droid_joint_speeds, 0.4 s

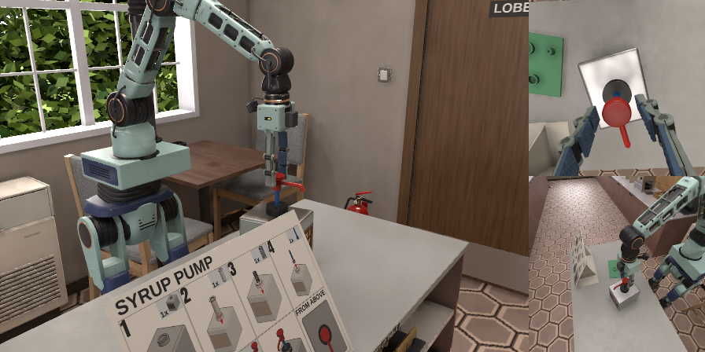R joints -4 28 5 94 -3 58 -2, 540 74 257, 0 0 -100, -22 97 0, 58. Torso joints 455. Camera 1215 -774 598, -62 73 -30, 77 64 -1

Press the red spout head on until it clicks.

[0.00, -0.09, 0.00, -0.08, 0.01, 0.17, -0.01, 0.55, 0.000]
